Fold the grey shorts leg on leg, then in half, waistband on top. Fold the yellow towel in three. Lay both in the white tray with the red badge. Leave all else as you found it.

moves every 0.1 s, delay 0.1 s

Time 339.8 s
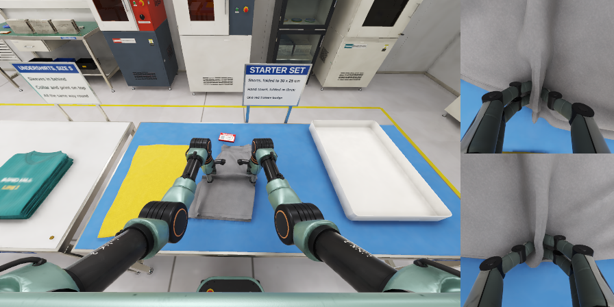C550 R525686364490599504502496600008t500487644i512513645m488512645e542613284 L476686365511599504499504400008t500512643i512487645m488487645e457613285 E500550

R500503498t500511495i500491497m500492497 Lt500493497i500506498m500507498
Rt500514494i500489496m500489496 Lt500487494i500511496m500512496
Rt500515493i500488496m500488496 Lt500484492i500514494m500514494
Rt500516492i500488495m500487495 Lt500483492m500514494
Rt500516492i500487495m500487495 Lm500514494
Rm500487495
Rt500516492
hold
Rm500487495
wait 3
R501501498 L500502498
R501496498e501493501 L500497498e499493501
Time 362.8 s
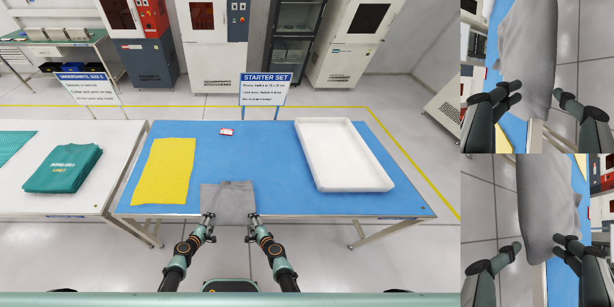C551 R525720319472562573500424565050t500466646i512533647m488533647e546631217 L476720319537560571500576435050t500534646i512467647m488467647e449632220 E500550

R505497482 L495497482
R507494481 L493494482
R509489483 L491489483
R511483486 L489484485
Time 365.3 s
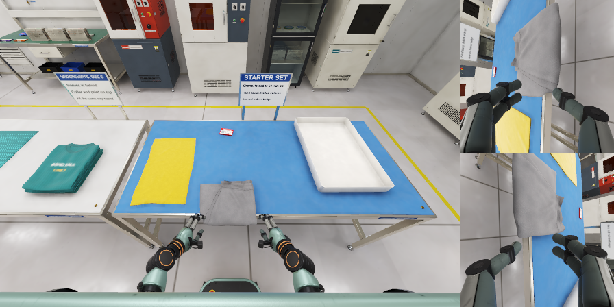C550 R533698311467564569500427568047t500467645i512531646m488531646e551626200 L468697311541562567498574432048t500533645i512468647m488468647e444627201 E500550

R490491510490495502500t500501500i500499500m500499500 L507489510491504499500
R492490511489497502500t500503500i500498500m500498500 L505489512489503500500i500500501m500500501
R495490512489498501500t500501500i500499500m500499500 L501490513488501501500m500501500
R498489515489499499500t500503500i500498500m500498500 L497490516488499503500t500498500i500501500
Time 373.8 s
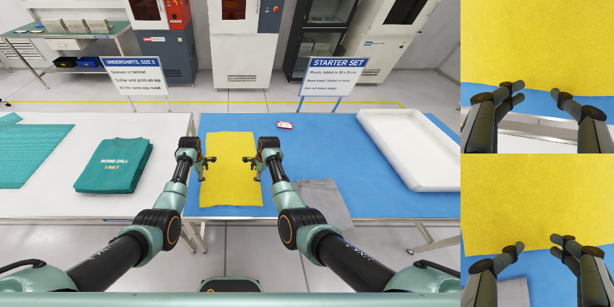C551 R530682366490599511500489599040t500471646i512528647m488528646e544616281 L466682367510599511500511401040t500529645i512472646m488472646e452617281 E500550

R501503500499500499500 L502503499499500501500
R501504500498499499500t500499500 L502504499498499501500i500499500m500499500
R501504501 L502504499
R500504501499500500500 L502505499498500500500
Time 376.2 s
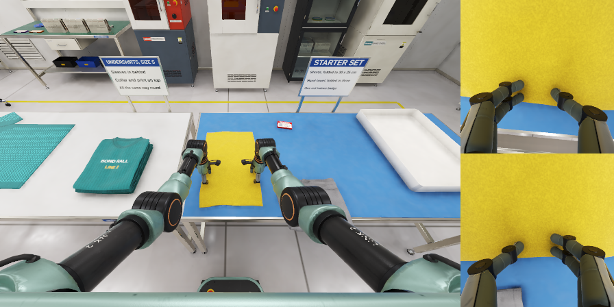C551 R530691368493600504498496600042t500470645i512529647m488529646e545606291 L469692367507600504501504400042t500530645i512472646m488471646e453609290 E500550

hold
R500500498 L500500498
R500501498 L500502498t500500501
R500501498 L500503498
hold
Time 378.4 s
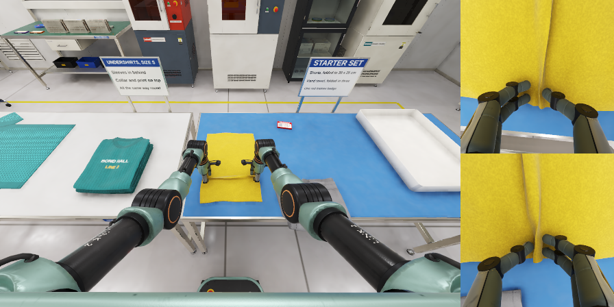C551 R530692369493600504498496600015t500484643i512517646m488516645e545605294 L470692368507600504501504400019t500517644i512481646m488482645e453607292 E500550

Rt500491502m500508502 L499503497t500508502i500496500m500495501
Rt500491503i500505501m500508502 Lt500507502i500496500m500495501
Rt500494503i500502501m500504502 Lt500502501i500501500m500499501
Rt500499501i500498500m500500501 L500503497t500502501i500501500m500499501
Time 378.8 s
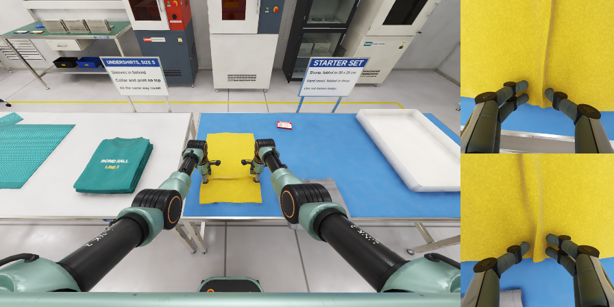C551 R530692369493600504498496600026t500479645i512523647m488522646e545605293 L469692368507600504501504400026t500521644i512478646m488479646e453608292 E500550

R501503497t500504499i500494499m500495499 Lt500497499i500504499m500503499
R501502497t500508498i500491498m500492498 Lt500492498i500507498m500507498
Rt500509497i500492497m500491497 Lt500488496i500510497m500510497
R500502498t500512496i500490497m500490497 L499502498t500483494i500514496m500514496
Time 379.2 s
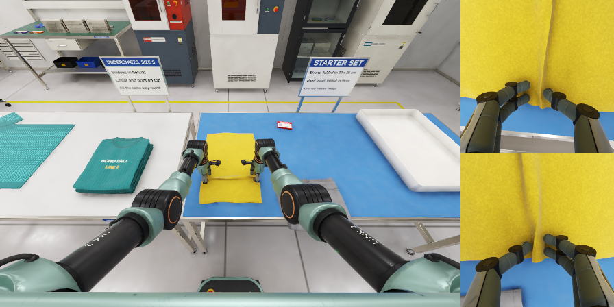C551 R530692369493600504498496600012t500486643i512515645m488515645e545605293 L469693368507600504501504400013t500514642i512484645m488484644e453608291 E500550

Rt500511496i500491497m500491497 Lt500486494i500513496m500513496
Rm500492498 L499501497t500488495i500510497m500511497
R500501497t500505499m500494499 Lt500491497i500506499m500509498
Rt500502500i500496499m500496500 L499502497t500494499i500503500m500507499
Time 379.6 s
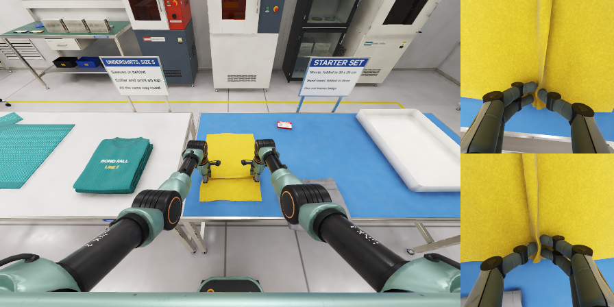C551 R530693369493600504498496600003t500491641i512512644m488511644e545605293 L469693368507600504501504400003t500509641i512491643m488488644e453608291 E500550

R501502497t500501501i500497500m500497500 Lt500497499i500502500m500505499
Rt500499501i500499500m500499500 Lt500499500i500500501m500503500
Rt500500501i500498500m500498500 Lt500499500
Rt500503500i500496499m500496500
Rt500506498i500494498m500494499 Lt500495499i500503499m500506499
Rt500512494i500488495m500488496 Lt500489496i500508497m500511497
Rt500514493i500487495m500487495 Lt500486494i500510496m500513496
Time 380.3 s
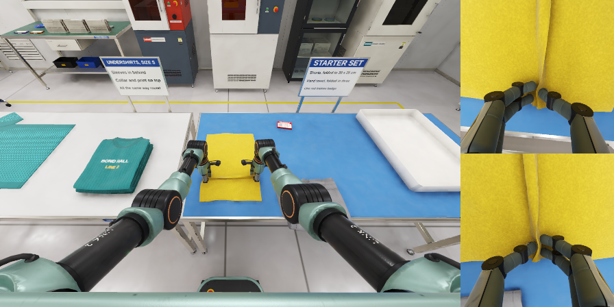C551 R530692369493600504498495600002t500491642i512511645m488510645e545605293 L470692368507600505501504400003t500509643i512491644m488488645e453608291 E500550

Rt500514493i500486495m500487495 Lt500485492i500511495m500515494
R501502498m500487495 Lt500484492i500511495
L499503497
R501502497499500500500t500515493 Li500511495
Rm500487495
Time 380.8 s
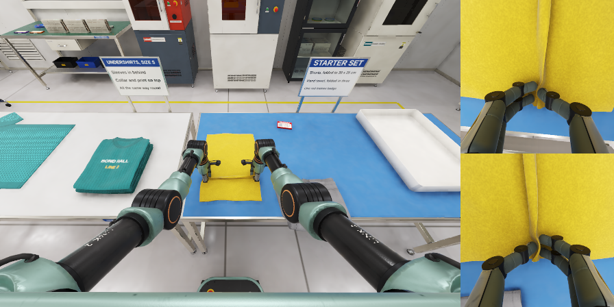C551 R530692369493600504498496600002t500491642i512510645m488510645e545604294 L470692368507600505501504400001t500508643i512492644m488489645e453608291 E500550

Ri500486494
L499502497
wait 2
R501496497 L499497498
R501490497500502500500 L499490498499501500500
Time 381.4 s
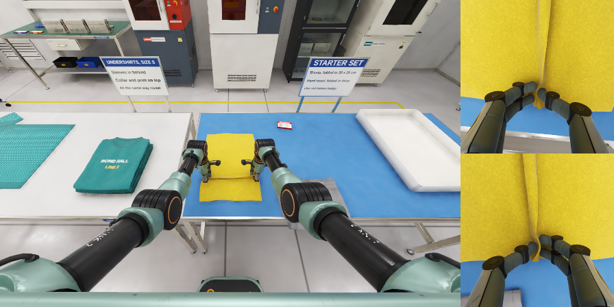C551 R530692369493600504498496600002t500491643i512511645m488510645e545604294 L470692368507600504501504400001t500508643i512492644m488489645e453608291 E500550

R501484497500502499500m500486494 L499485499500501501500
R500480497t500516492 L499480499m500514495
R500478497501500499500 L499479498500500501500
R501477498 L500477499
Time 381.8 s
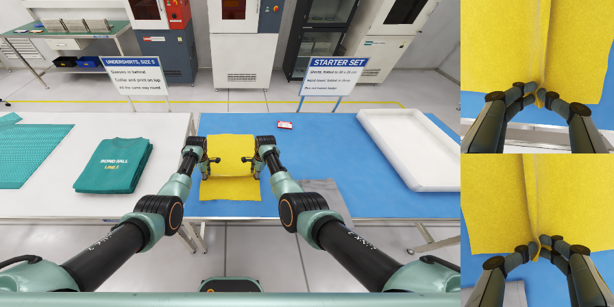C551 R530686368494600504500496600001t500491643i512511646m488509645e544609288 L469686367506600504501504400000t500508643i512492644m488490645e454610288 E500550

R501477498 L500477500t500484492i500512495
R501476499 L500475501501500501500m500514494
R501475500501500500500 L499474502
R501473500502500500500 L499474501502500500500i500512495
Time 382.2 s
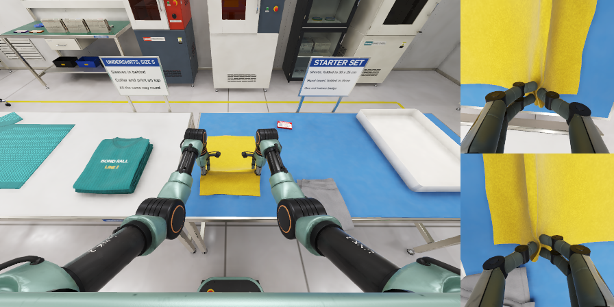C551 R530674368494600505500495600001t500492643i512511646m488509645e543612285 L469674368505600505501505400000t500508643i512492644m488491645e456611286 E500550

R500472500503500500500i500485493 L499472501503500499500t500483491
R500472501503500500500 L499472501503500499500
R501472502504500501500 L499471502504500498500
R501470503505500502500 L499471503505501497500
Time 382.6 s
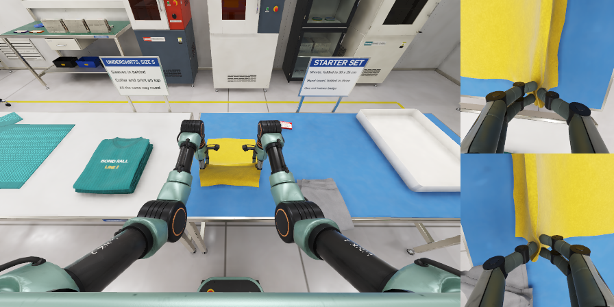C551 R530662369493599511500489599001t500492643i512511646m488509645e542613284 L469662370507599510501510401000t500508643i512492645m488491645e456613285 E500550

R501471502505500503500 L499471502505501496500
R501470502505499503500 L499470501505500496500
R501470501506499504500 L499470500506500496500
R501470500506499505500 L499470500506501496500
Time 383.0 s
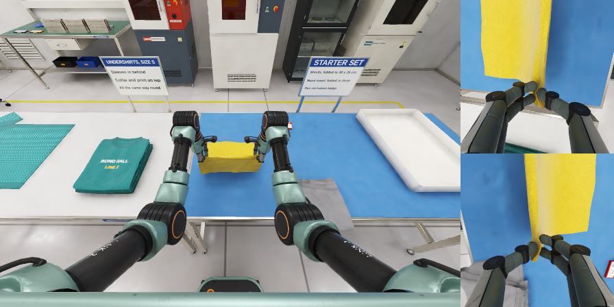C551 R530649371488598519500481598001t500492643i512511646m488509645e542614282 L469650371513597518501518402000t500508643i512492645m488490645e456614283 E500550

R502472499506499504500 L499471499506501496500i500513494
R502471499507499504500 L499471500507501495500
R501471499507499505500 L498472499508501496500
R501472499508499505500 L498472499508501496500m500515493
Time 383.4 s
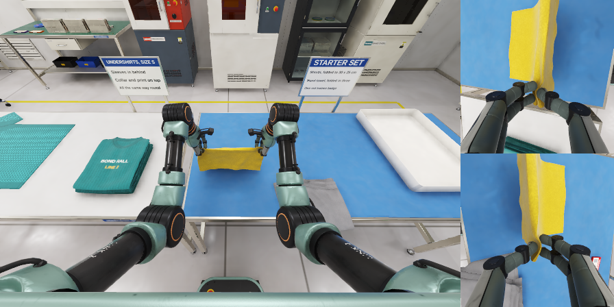C551 R531639371483595527500473596001t500492643i512511646m488510645e543615282 L469639371519595526501526404000t500508643i512492645m488490646e455615282 E500550

R501473499509498504500m500486494 L499473499508502496500
R501474498509498504500i500484493 L499474499509502497500
R501475499508499504500 L499475499509501497500
R501476499508499503500 L500476499509501497500
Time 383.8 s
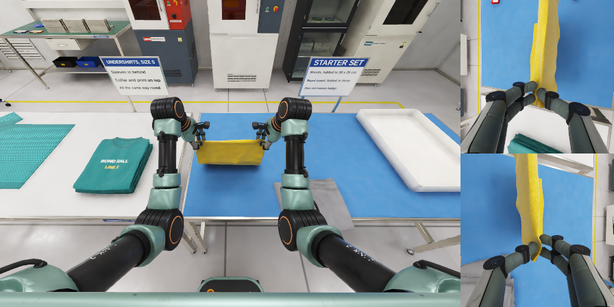C551 R531628371476589538500461592001t500493642i512512646m488510645e544616280 L469628371524589537500539408000t500508643i512492645m488490646e454616281 E500550

R501478499509499502500 L500478499509501497500
R500479499509499502500 L499479499508502497500
R500481499508499502500m500485493 L499480499508502498500
R500482499508499502500 L499482499508501498500
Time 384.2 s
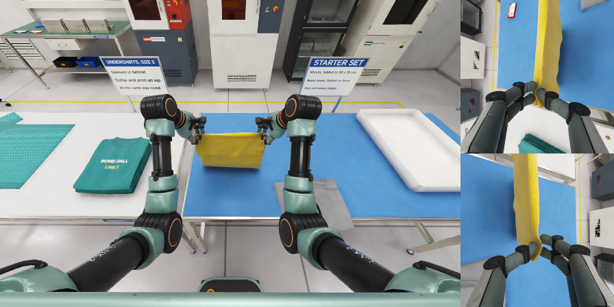C551 R531618371472582549500449586001t500493642i512512646m488510646e545618279 L469617372529582549500551414000t500507643i512492645m488490646e453617280 E500550

R501484498507499501500 L500484498507500499500
R501486498506499501500 L499486498506500500500
R500491499 L500491499
hold
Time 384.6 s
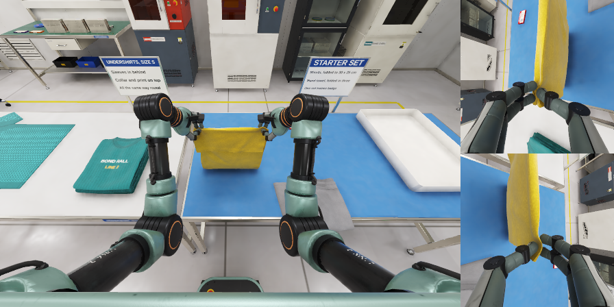C551 R531612371471578555500442581001t500493642i512512647m488510646e545618278 L469612371530578555500558418000t500507643i512492645m488490646e453618279 E500550

hold
hold
L499499499
R501499499
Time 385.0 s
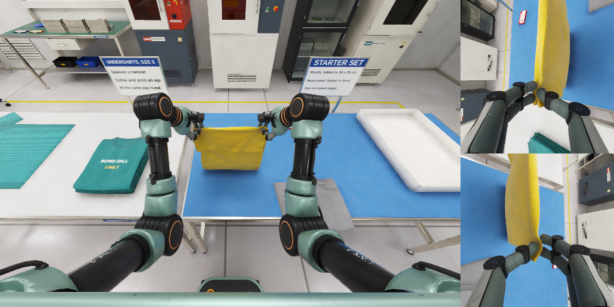C551 R531612371471578555500442581001t500493642i512512647m488510646e545618278 L469612372530578555500558418000t500507643i512492645m488490646e454618279 E500550

hold
B498500500
B490500500
B476500500
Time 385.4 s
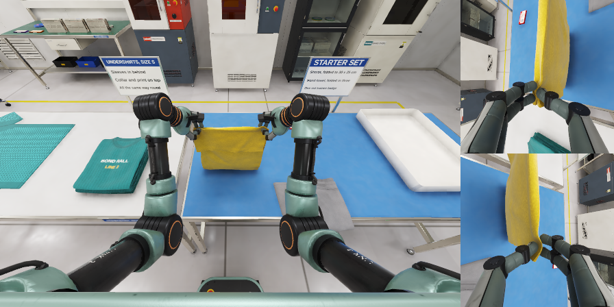C551 R531612371471578555500442582001t500493642i512512647m488510646e545618277 L469613371530578555500557418000t500507643i512492645m488490646e454618277 E500550

R500497496501500500500 B461499500
B449499501
B443499501
R501498496 L500498496501500500500 B441499500
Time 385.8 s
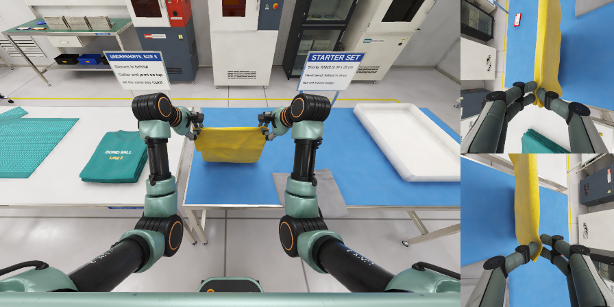C551 R531611370471577556500441581001t500493642i512512647m488510646e544619278 L469611371530578555500558419000t500507643i512492645m488490646e454618278 E500550

B443499500
B452499501
B464499501
B476500500
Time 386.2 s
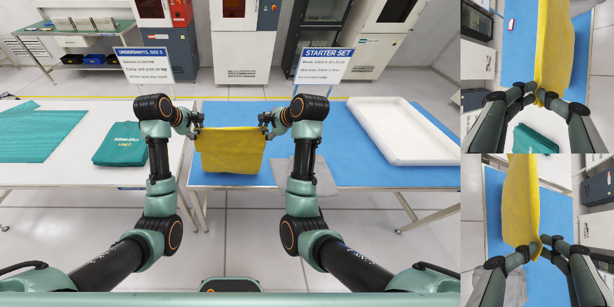C550 R531612372471577556500441581001t500493642i512512647m488510646e545618280 L469612373530577556500558419000t500507643i512492645m488490646e453618281 E500550

hold
hold
hold
hold
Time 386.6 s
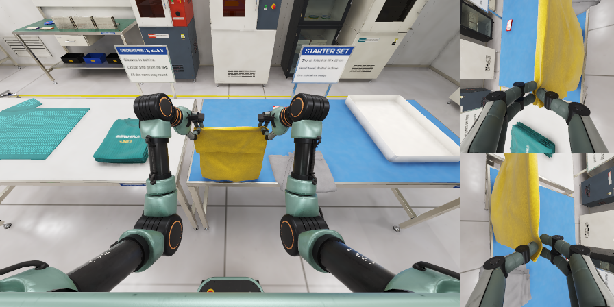C551 R531613371471578556500442581001t500493642i512512647m488510646e545618278 L469613372530578555500558418000t500507643i512492645m488490646e454618278 E500550

hold
hold
hold
hold
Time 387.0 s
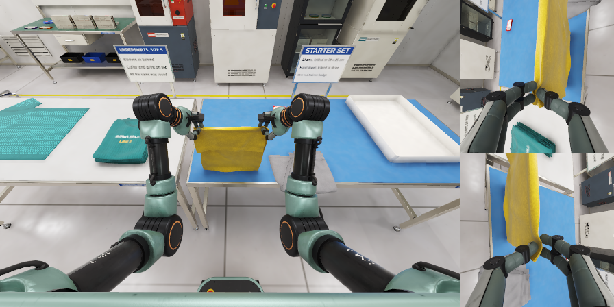C551 R531612371471577556500441581001t500493642i512512647m488510646e545618278 L469612372530577556500558419000t500507643i512492645m488490646e454618279 E500550

hold
hold
R500499499 L500499499
hold
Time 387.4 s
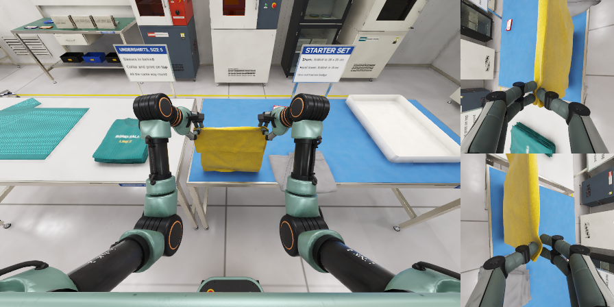C551 R531612371471578556500442581001t500493642i512512647m488510646e545618277 L469612372530578555500558419000t500507643i512492645m488490646e454618278 E500550

hold
hold
hold
hold
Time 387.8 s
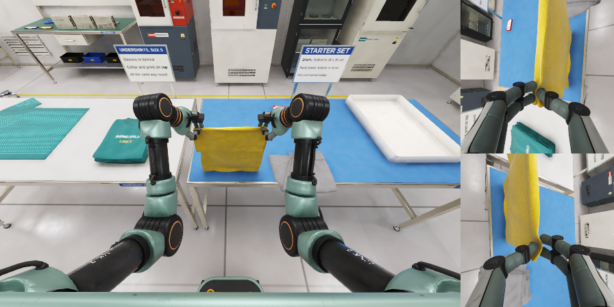C551 R531612371471578556500442581001t500493642i512512647m488510646e545618278 L469612372530578555500558419000t500507643i512492645m488490646e454618279 E500550

hold
hold
hold
hold
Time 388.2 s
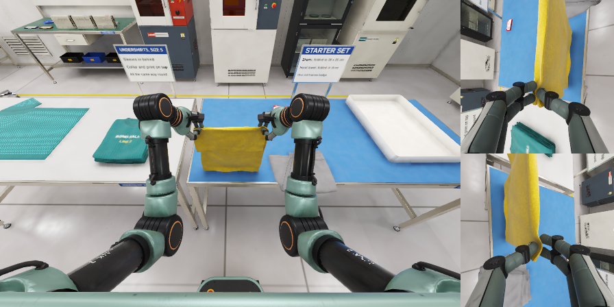C551 R531612371471578556500442581001t500493642i512512647m488510646e545618278 L469612372530578555500558419000t500507643i512492645m488490646e454618278 E500550

hold
hold
hold
hold
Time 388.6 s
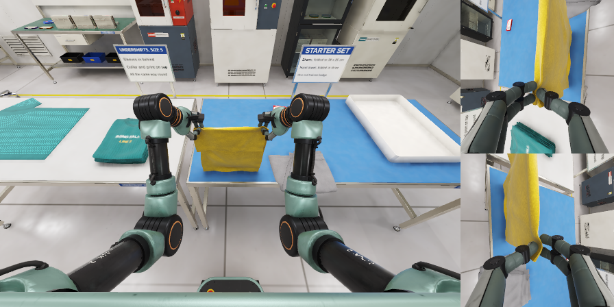C551 R531612371471578556500442581001t500493642i512512647m488510646e545618278 L469612372530578555500558419000t500507643i512492645m488490646e454618278 E500550

hold
hold
hold
hold
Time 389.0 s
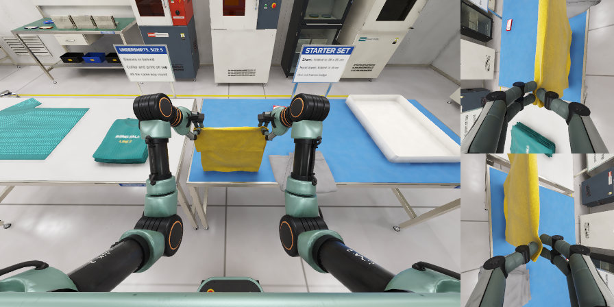C551 R531612371471578556500442581001t500493642i512512647m488510646e545618278 L469612372530578555500558419000t500507643i512492645m488490646e454618278 E500550

hold
hold
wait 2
R500499493500499502500 L499499493500502497500
R500499487500498503500 L499499487500504495500
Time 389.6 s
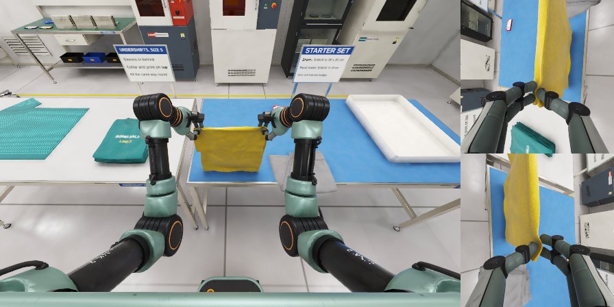C551 R531612371470577556500442581001t500493642i512512647m488510646e545619277 L469612371531577555500558419000t500507643i512492645m488490646e452619278 E500550

R500500484500498503500 L499500483500504495500
R500500482 L499500482500503496500
R501501481499498502500 L499501481499503497500
R501502482499498503500 L500502481499502497500
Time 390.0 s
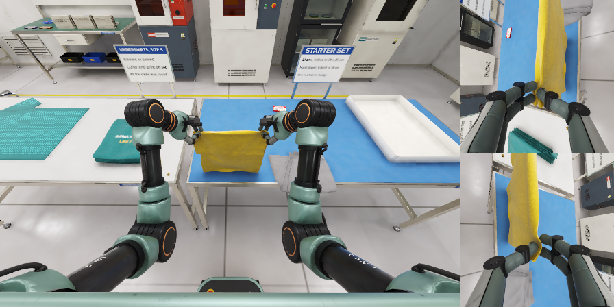C551 R531612364466576555500442581001t500493642i512512647m488510646e547622273 L469612365539575553500558419000t500507643i512492645m488490646e448622274 E500550

R501503483498499503500 L500503483499501498500
R500503483498499502500 L500503483498501498500
R500504484498499501500 L500504483497501499500
R500506485497499501500 L500507485497501499500
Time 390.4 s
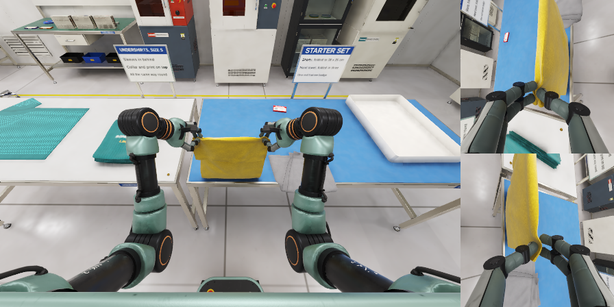C551 R530614357463576553501444583001t500493642i512512647m488510646e548625269 L469614357542575551500556417000t500507643i512492645m488490646e447625269 E500550

R500511486495499501500 L500511486495501499500
R500515487493499501500 L500515487493500500500
R500520488492500500500 L500520488492500500500
R500522490492500500500 L500522490492500500500
